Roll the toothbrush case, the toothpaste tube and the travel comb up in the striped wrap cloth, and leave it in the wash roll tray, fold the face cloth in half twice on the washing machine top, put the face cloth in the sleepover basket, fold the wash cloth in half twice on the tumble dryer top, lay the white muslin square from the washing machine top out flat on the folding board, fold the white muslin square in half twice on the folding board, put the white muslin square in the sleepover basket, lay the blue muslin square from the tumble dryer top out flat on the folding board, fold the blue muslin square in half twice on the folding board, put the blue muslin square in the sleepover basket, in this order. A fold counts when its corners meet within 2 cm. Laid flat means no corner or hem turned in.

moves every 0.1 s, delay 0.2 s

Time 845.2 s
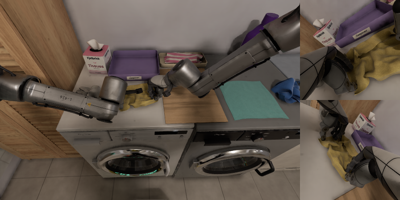C549 R506627364498600502428497570000t518548632i525560635m506559634r489557631e591521325 L464631360499600503535504406039t514476634i525422635m507421635r489421632e389561318 E500549

Rt501512495 L500504500t500501500
Rt501512495 L500503500
Rt501512495
Rt501512495 L500502499t500501500
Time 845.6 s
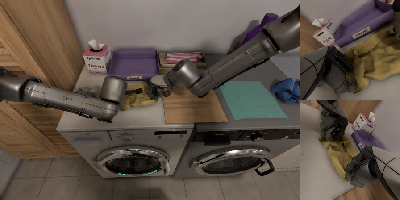C549 R506627364498600502428497570000t518548632i525560635m506559634r489557631e591521325 L464631361499600503535503406038t514476634i525422635m507421635r489421632e389561318 E500549

Rt501512495
Rt501512495
Rt501512495
Rt501512495
Rt501512495
Rt501512495 Li500501500m500501500r500502500
Rt501512495 Lt500499500r500504500
Rt501512495 L499502500t501491499i500505499m500502500r500506500
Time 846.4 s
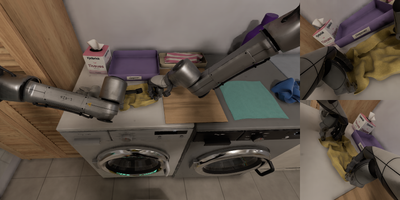C549 R506627364498600502428497570000t518548632i525560635m506559634r489557631e591521325 L464631361499600503535503406039t514477634i525422635m507421635r489421632e389561318 E500549

Rt501512495 L499502500501500501500t501483497i499509498m500504499
Rt501512495 L499502501t502480496i499511498m500505499
Rt501512495 L500502501t501485496i499509498m500506499r500503500
Rt501512495 L500501501502500500500t500491497i500507499m500506499r500504500
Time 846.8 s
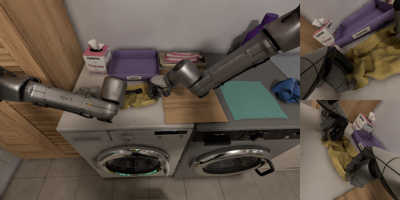C549 R506627364498600502428497570000t518548632i525560635m506559634r489557631e591521325 L464632361499600503535504406022t516465632i524429634m507425635r489427632e389561318 E500549

Rt501512495 L500501500t499495498i500505499m500505499r500505500
Rt501512495 L499501500t499496500m500504500r500504500
Rt501512495 L499501500t499497500i500503500r500504500
Rt501512495 L499502500501500501500t499496500i500503500m500503501
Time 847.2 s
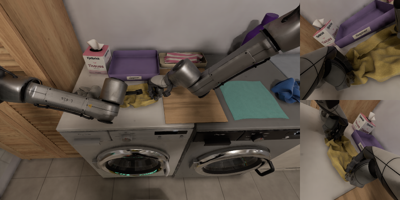C549 R506627364498600502428497570000t518548632i525560635m506559634r489557631e591521325 L464632361498600505535505406003t518454629i524438633m506432633r489432632e389562317 E500549

Rt501512495 Lt499495498i500504499m500503500r500503500
Rt501512495 Lt499496499i500504499r500503500
Rt501512495 Lt499498500i500503500m500501501r500503500
Rt501512495 Lt499500501i500501501m500500501
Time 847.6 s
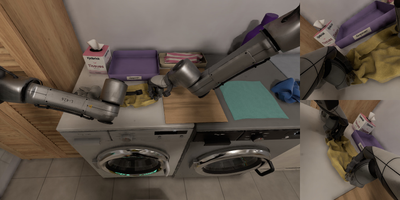C549 R506627364498600502428497570000t518548632i525560635m506559634r489557631e591521325 L464632362498600506534507406000t518454630i524439633m507436633r489436632e389562318 E500549

Rt501512495 L500503499t499502501r500502500
Rt501512495 Lt499503502i500500501m500500501r500502500
Rt501512495 Lt499503502
Rt501512495 L500503499t499497499i500503499m500502500
Rt501512495 L500502499t500490496i499507497m500504499r500502500
Rt501512495 Lt500489496m500505499
Rt501512495 Lt500489496i499508497
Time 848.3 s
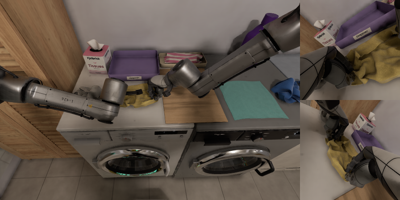C549 R506627364498600502428497570000t518548632i525560635m506559634r489557631e591521325 L464632362498600506535507406000t518454632i524440634m507437634r489440632e389562318 E500549

Rt501512495 Lt500489496
Rt501512495 Lt500489496
Rt501512495 Lt500489496r500501500
Rt501512495 Lt500489496i499509497
Rt501512495 L500501499t500489496
R499496499500506500500t501512495 L498492499499501500500t500489496
R498492498500512501500t501512495e490492501 L496482499499503500500t500489496m499503499
R497489497500515500500t501512495e488488501 L493477500499507499500t500488496i498510497
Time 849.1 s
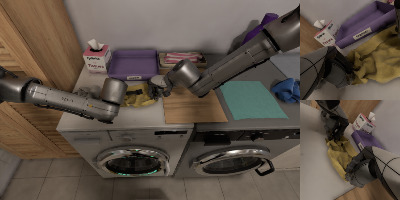C549 R506627364498600502428497570000t518548632i525560635m506559634r489557631e591521325 L464632362498600506535507406000t518454632i525439634m507440634r489442632e389562318 E500549

R497488497500516499500t501512495e486488501 L490480500498511499500t500488495m500503499r500501500
R497489498499516499500t501512495e484488501 L489482501497513499500t501488495
R498490498499516499500t501512495e483487501 L488483502497513499500t501487495i499511496m500503499r500502500
R498490499499516499500t501512495e487490501 L488483501497513499500t501487495
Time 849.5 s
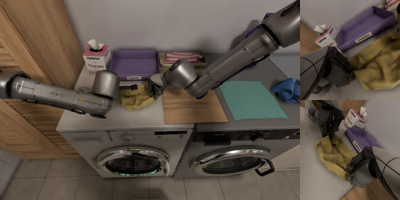C549 R506623363498600502444497583000t518548632i525560635m506559634r489557631e587516325 L461625362499600504525504403000t518454632i524439635m506441634r489442632e383555314 E500549

R498490498500516499500t501512495e491497502 L489481500497513499500t501487495
R498487497500515499500t501512495 L492476498498510500500t501487495i498511496m500503499
R499483497500514499500t501512495 L495470497500507500500t501487495
R499475496500512500500t501512495 L496467496500506500500t501487495
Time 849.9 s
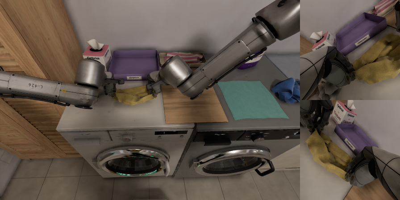C549 R505619363499600501465499594000t518548632i525560635m506559634r489557631e583512325 L456617363500600500506500400000t518454632i525439635m506441634r489444632e375547308 E500549

R499467494500510500500t501512495 L495467495500506500500t501486495i498512496m500504499
R500462494500509500500t501512495e490467487 L496466494500505500500t501486495e493475489
R500461494500509499500t501512495 L497467494500504500500t501486494m500504498r500501500e495476490
R500462494500507499500t501512495 L499467494t501485494i498513495m500504498r500502500e498477492
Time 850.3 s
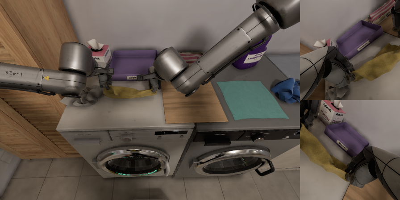C549 R504609362499600501483499598000t518548632i525560635m506559634r489557631e579504323 L454605362500600499496500400000t518454633i525439635m506441634r489444632e371538303 E500549

R500462493500504499500t501512495 L499467494t501485494e499480493
R501462493500502500500t501512495 L500466494t501485494
R501462493500501500500t501512495 L501466494500499500500t501485494
R501462493500501500500t501512495 L502466494t501485494
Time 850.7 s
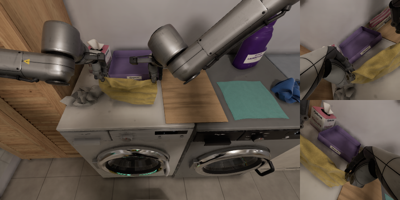C549 R504593360500600501493499600000t518548632i525560635m506559634r489557631e577490315 L453591360500600500493500400000t518454633i525440636m507442635r489446632e369528298 E500549

R501462492500501499500t501512495 L501467494499499500500t501485494
R502463493t501512495e500476477 L500467493499499501500t501485494
R501464493499501500500t501512495e500477477 L500467493500499501500t501485494
R502474495t501512495 L501477495t501485494
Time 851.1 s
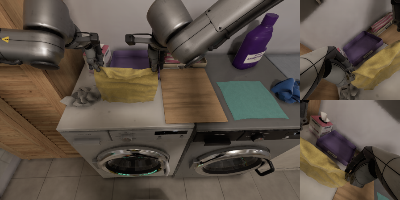C549 R504577357500600501495499600000t518548632i525560635m506559634r489557631e578479307 L452577357501600499494499400000t518454633i525440636m507442635r489446632e368520295 E500549

Rt501512495 Lt501485494
R501499500t501512495 L501498500t501485494
Rt501512495 Lt501485494
Rt501512495 Lt501485494
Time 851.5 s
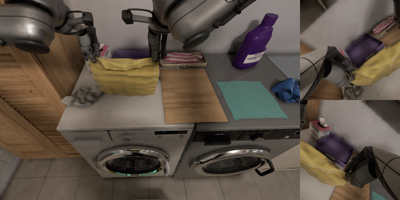C548 R504567356500600500495500600000t518548632i525560635m506559634r489557631e579473300 L452568356500600500495500400000t518454633i525440636m507442635r489446632e369515294 E500549

Rt501512495 L501499498t501485494
Rt501512495 L502499497t501485494
R502499497t501512495 L502499497t501485494
R502499498t501512495 Lt501485494
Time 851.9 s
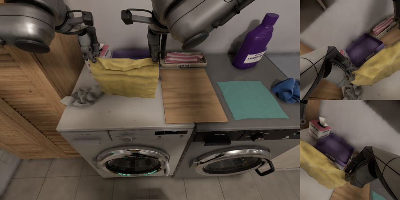C549 R504567355500600500495500600000t518548632i525560635m506559634r489557631e579472300 L452568356500600499495499400000t518454633i525440636m507442635r489446632e369515293 E500549

Rt501512495 Lt501485494
Rt501512495 Lt501485494
Rt501512495 Lt501485494
Rt501512495 Lt501485494
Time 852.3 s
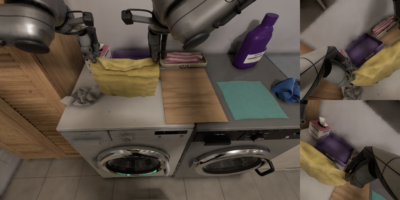C549 R504567355500600500495500600000t518548632i525560635m506559634r489557631e579472299 L452568356500600499495499400000t518454633i525440636m507442635r489446632e369515293 E500549

Rt501512495 Lt501485494
Rt501512495 Lt501485494
Rt501512495 Lt501485494
Rt501512495 Lt501485494
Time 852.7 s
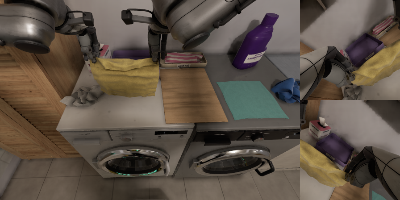C549 R504567355500600500495500600000t518548632i525560635m506559634r489557631e579472299 L452568356500600499495499400000t518454633i525440636m507442635r489446632e369515293 E500549

Rt501512495 Lt501485494
Rt501512495 Lt501485494
Rt501512495 Lt501485494
Rt501512495 Lt501485494
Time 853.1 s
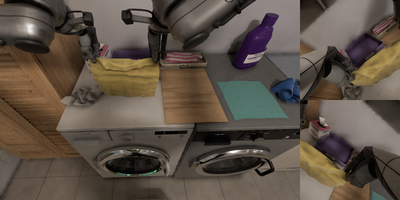C549 R504567355500600500495500600000t518548632i525560635m506559634r489557631e579472299 L452568356500600499495499400000t518454633i525440636m507442635r489446632e369515293 E500549

Rt501512495 Lt501485494
Rt501512495 Lt501485494
Rt501512495 Lt501485494 B491500500
Rt501512495 Lt501485494 B477500499
R501497495501500500500t501512495 Lt501485494 B463500498
Rt501512495 Lt501485494 B458500498
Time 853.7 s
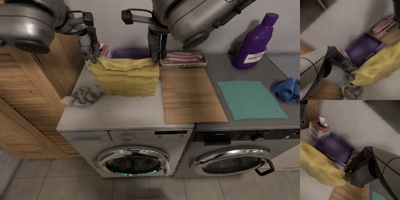C549 R504567355500600499495501600000t518548632i525560635m506559634r489557631e579472298 L452568355500600499495499400000t518454633i525440636m507442635r489446632e369515292 E500549

Rt501512495 Lt501485494 B462500499
Rt501512495 Lt501485494 B475500499
Rt501512495 Lt501485494
Rt501512495 Lt501485494
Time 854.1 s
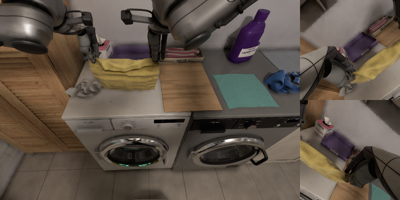C548 R504566355500600501495499600000t518548632i525560635m506559634r489557631e579472301 L452567355500600500495500400000t518454633i525440636m507442635r489446632e368515295 E500549

Rt501512495 Lt501485494
Rt501512495 Lt501485494
Rt501512495 Lt501485494
Rt501512495 Lt501485494
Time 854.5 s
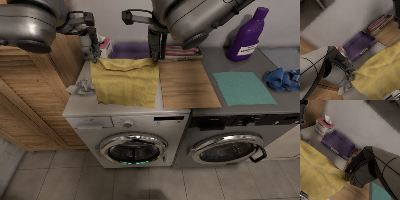C549 R504568356500600500495500600000t518548632i525560635m506559634r489557631e579473299 L452569356500600499495499400000t518454633i525440636m507442635r489446632e369515292 E500549

Rt501512495 Lt501485494
Rt501512495 Lt501485494
Rt501512495 Lt501485494
Rt501512495 Lt501485494
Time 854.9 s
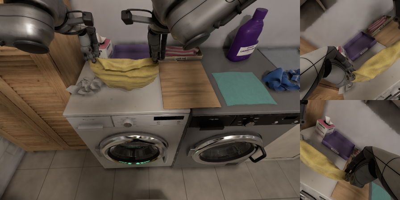C548 R504567355500600501495499600000t518548632i525560635m506559634r489557631e579472300 L452567356500600500495500400000t518454633i525440636m507442635r489446632e369515294 E500549

Rt501512495 Lt501485494
Rt501512495 Lt501485494
Rt501512495 Lt501485494
Rt501512495 Lt501485494
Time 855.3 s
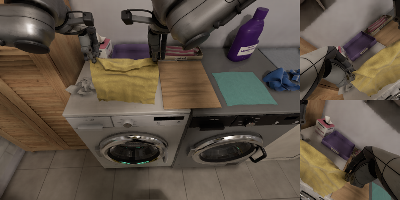C549 R504567355500600500495500600000t518548632i525560635m506559634r489557631e579472299 L452568355500600499495499400000t518454633i525440636m507442635r489446632e369515293 E500549

Rt501512495 Lt501485494
Rt501512495 Lt501485494
Rt501512495 Lt501485494
Rt501512495 Lt501485494
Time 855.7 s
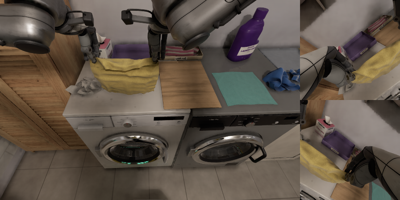C549 R504567355500600500495500600000t518548632i525560635m506559634r489557631e579472299 L452568356500600499495499400000t518454633i525440636m507442635r489446632e369515293 E500549

Rt501512495 Lt501485494
Rt501512495 Lt501485494
Rt501512495 Lt501485494
Rt501512495 Lt501485494
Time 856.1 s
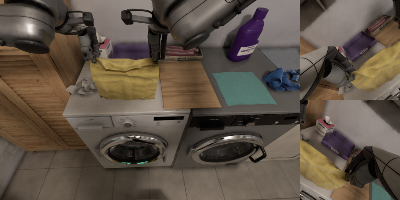C549 R504567355500600500495500600000t518548632i525560635m506559634r489557631e579472300 L452568356500600499495499400000t518454633i525440636m507442635r489446632e369515293 E500549

Rt501512495 Lt501485494
Rt501512495 Lt501485494
Rt501512495 Lt501485494
Rt501512495 Lt501485494
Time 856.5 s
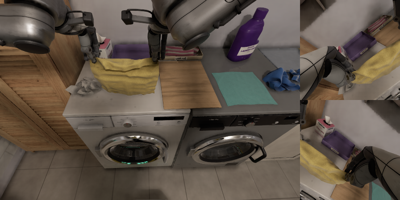C549 R504567355500600500495500600000t518548632i525560635m506559634r489557631e579472299 L452568356500600499495499400000t518454633i525440636m507442635r489446632e369515293 E500549

Rt501512495 Lt501485494
Rt501512495 Lt501485494
Rt501512495 Lt501485494
Rt501512495 Lt501485494
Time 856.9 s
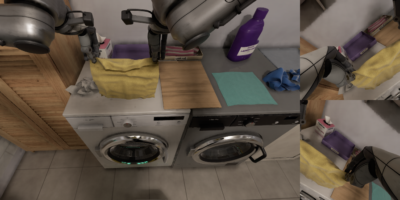C549 R504567355500600500495500600000t518548632i525560635m506559634r489557631e579472299 L452568356500600499495499400000t518454633i525440636m507442635r489446632e369515293 E500549

Rt501512495 Lt501485494
Rt501512495 Lt501485494
Rt501512495 Lt501485494
Rt501512495 Lt501485494
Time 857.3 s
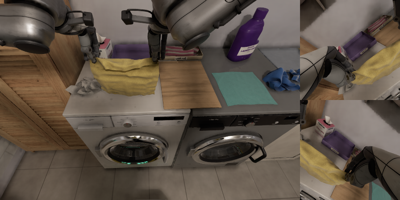C549 R504567355500600500495500600000t518548632i525560635m506559634r489557631e579472299 L452568356500600499495499400000t518454633i525440636m507442635r489446632e369515293 E500549

Rt501512495 Lt501485494
Rt501512495 Lt501485494
Rt501512495 Lt501485494
Rt501512495 Lt501485494
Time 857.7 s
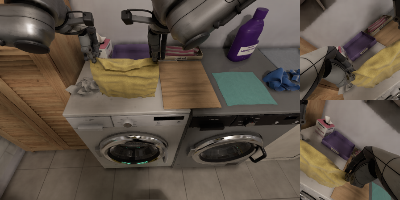C549 R504567355500600500495500600000t518548632i525560635m506559634r489557631e579472299 L452568356500600499495499400000t518454633i525440636m507442635r489446632e369515293 E500549

Rt501512495 Lt501485494
Rt501512495 Lt501485494
Rt501512495 Lt501485494
Rt501512495 Lt501485494
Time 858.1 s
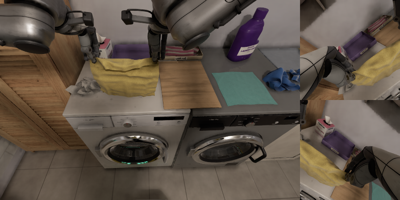C549 R504567355500600500495500600000t518548632i525560635m506559634r489557631e579472299 L452568356500600499495499400000t518454633i525440636m507442635r489446632e369515293 E500549

Rt501512495 Lt501485494
Rt501512495 Lt501485494
Rt501512495 Lt501485494
Rt501512495 Lt501485494
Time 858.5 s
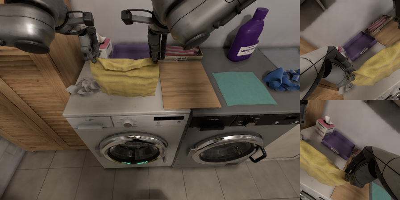C549 R504567355500600500495500600000t518548632i525560635m506559634r489557631e579472299 L452568356500600499495499400000t518454633i525440636m507442635r489446632e369515293 E500549

Rt501512495 Lt501485494
Rt501512495 Lt501485494
R501501495498501500500t501512495 L501501495498499500500t501485494
R500505489495501500500t501512495 L500503488495499500500t501485494
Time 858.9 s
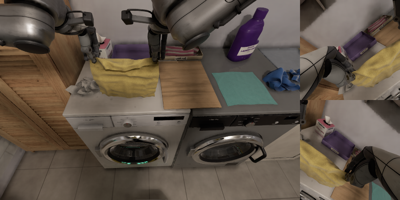C549 R504567355500600500495500600000t518548632i525560635m506559634r489557631e579472299 L452568356500600499495499400000t518454633i525440636m507442635r489446632e369515293 E500549

R499507484493501500500t501512495 L500504483493498500500t501485494
R499507483492502500500t501512495 L500505482492498500500t501485494
R500506483491502499500t501512495 L500505482491498501500t501485494
R500507484491502499500t501512495 L500505483491498501500t501485494
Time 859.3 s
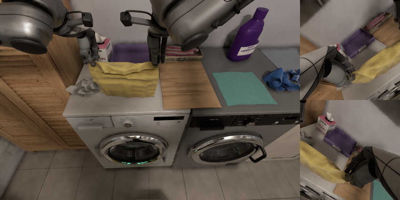C549 R504569351500600494497506600000t518548632i525560635m506559634r489557631e578472299 L452569351500600493496493400000t518454633i525440636m507442635r489446632e369514292 E500549

R500508485492502500500t501512495 L501506484492498500500t501485494
R501511486493501500500t501512495 L501509485493499500500t501485493
R501513487494500500500t501512495e495504505 L501512487494499500500t501485493
R501514488494500500500t501512495 L501513488494500500500t501485494
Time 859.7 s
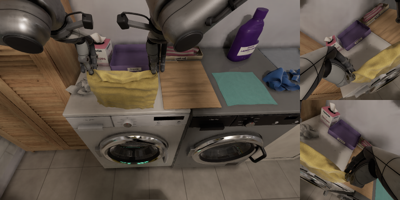C549 R503572345500598482500518598000t518548632i525560635m506559634r489557631e577472300 L452572344500598481499481402000t518454633i525440636m507442635r489446632e369513292 E500549

R500514488494500500500t501512495 L501514488494500500500t501485494
R501514488494500500500t501512495 L501514489494500500500t501484494
R501515490495500500500t501512495 L501515491495500501500t501484494
R501516494t501512495 L501516495t501484493
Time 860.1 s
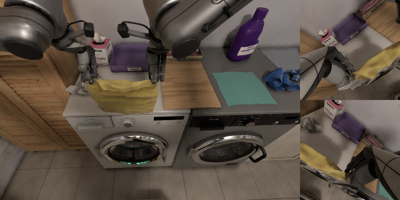C549 R503578339500596473500527596000t518548632i525560635m506559634r489557631e575474302 L452578339501596473500473404000t518454633i525440635m507442635r489446632e368515293 E500549

R501518497t501512495 L502517497t501484493
R501518498t501512495 L502518498t501484493m500504498
R501517498t501512495 L501517498t501484493e500508504
R501516499t501512495 L501517499t501484493e499508504
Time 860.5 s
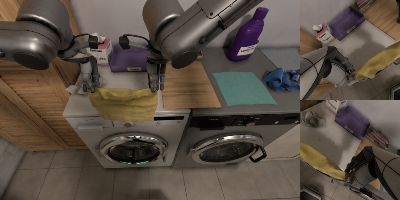C549 R503585337501595469500531595000t518548632i525560635m506559634r489557631e574477306 L452585336500595468500468405000t518454633i525440635m507442635r489446632e369518295 E500549

R502514504501500500500t501512495 L501513504502500499500t501485493e502510505
R502511510502500500500t501512495 L501511510t501484493e502509506
R501507515503500500500t501512495 L501507515503500500500t501484494
R501503517504500501500t501512495 L501502517504500500500t501484494
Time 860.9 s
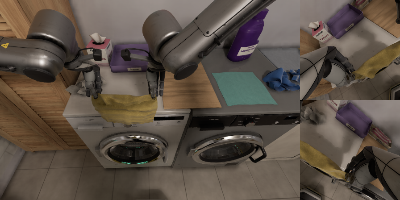C549 R503593337501595469500531595000t518548632i525560635m506559634r489557631e573482310 L452592337500595469500469405000t518454633i525440635m507442635r489446632e369522296 E500549

R502500517504500501500t501512495e498505503 L501500517504500500500t501484493
R502499517504500500500t501512495 L501500517504500500500t501484493
R501500517504500500500t501512495 L500500517504500500500t501484493
R500501518504500500500t501512495 L500500517504500500500t501484493
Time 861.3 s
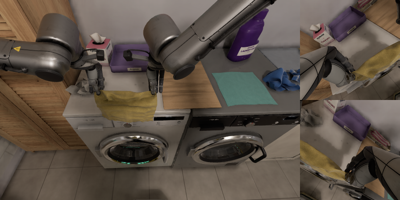C549 R503595345500596473500527596000t518548632i525560635m506559634r489557631e572484312 L452594344500596473500473404000t518454633i525440636m507442635r489446632e370524298 E500549

R501502517504500500500t501512495 L501501516504500500500t501485493
R501503517t501512495 L501502516504500500500t501485493
R501503516503500501500t501512495 L501503516503500500500t501484494
R500504516504500501500t501512495 L501504516503500500500t501484494m499504498
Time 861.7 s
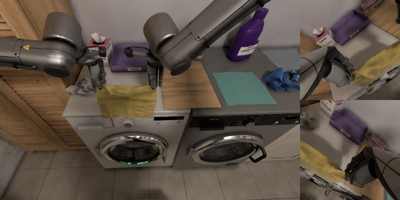C549 R503595353501598478500522598000t518548632i525560635m506559634r489557631e571486314 L452595352500598478500478402000t518454633i525440635m507442634r489446632e371526300 E500549

R501504516504500500500t501512495 L501504516503500500500t501484494
R501503516503501500500t501512495e495507506 L501503517504500500500t501484493
R501504516503501500500t501512495e495507506 L501504516504500500500t501485493
R501505516503500500500t501512495e497510507 L501505516503499500500t501485493
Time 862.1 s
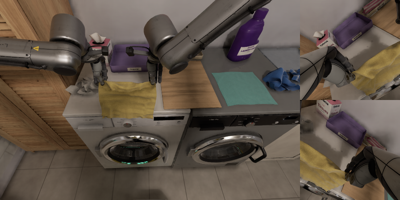C549 R503597360501598483500517598000t518548632i525560635m506559634r489557631e571490316 L452597360500598482500482402000t518454633i525440636m506442634r489446632e372529302 E500549

R501506516503500500500t501512495e498511507 L501505516503500500500t501484493
R502505516503500501500t501512495e498511507 L501505516503500500500t501484494
R502505515503500501500t501512495 L501505516503500500500t501484494
R501505515504500500500t501512495 L501505516503500500500t501484494
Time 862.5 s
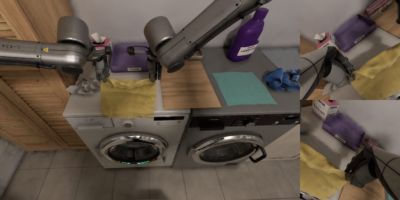C549 R503600368501599486500514599000t518548632i525560635m506559634r489557631e569493318 L452599367500599486500486401000t518454633i525440635m506442634r489446632e374531305 E500549

R501504511t501512495 L501504511503500500500t501484493
R501502505t501512495 Lt501485493
Rt501512495 Lt501485493
Rt501512495 Lt501485493
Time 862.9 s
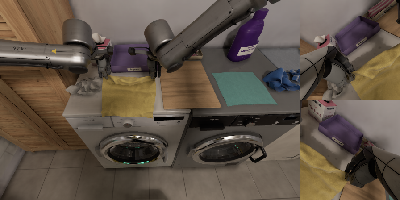C549 R503602374501599490500510599000t518548632i525560635m506559634r489557631e569496320 L452602374500599489500489401000t518454633i525440636m506442634r489446632e376534307 E500549

Rt501512495 L501498499t501484494
Rt501512495 Lt501484494
Rt501512495 Lt501484494
Rt501512495 Lt501484494
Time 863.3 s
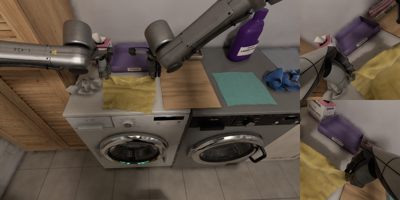C549 R503603375501600490500510600000t518548632i525560635m506559634r489557631e569497321 L452602374501599490500490401000t518454633i525440635m506442634r489446632e375534307 E500549

Rt501512495 Lt501485493
Rt501512495 Lt501485493
Rt501512495 L501499499t501485493
R501500503t501512495 L501500503t501484494
R501500509t501512495 L501501508t501484494e507499506
R500501512t501512495 L501501511t501484494
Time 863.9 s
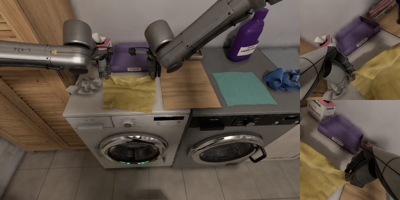C549 R503603375501600490500510600000t518548632i525560635m506559634r489557631e569497321 L452602375501599490500490401000t518454633i525440635m506442634r489446632e376534307 E500549

R500501512t501512495 L501501511t501484493
R501501512t501512495 L501501510t501485493
R501501512t501512495 L501501510t501485493
R501501512501500501500t501512495e495507504 L501501510t501485493
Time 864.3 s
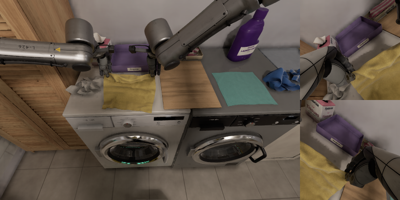C549 R503603379501599490500510600000t518548632i525560635m506559634r489557631e568499322 L452603379501599490500490401000t518454633i525440636m506442634r489446632e377534309 E500549

R501501511t501512495 L501502510501500501500t501484494
R501502511t501512495 L501503510t501484494
R501504512t501512495 L501504509t501484494
R501504512t501512495 L500505509t501484494
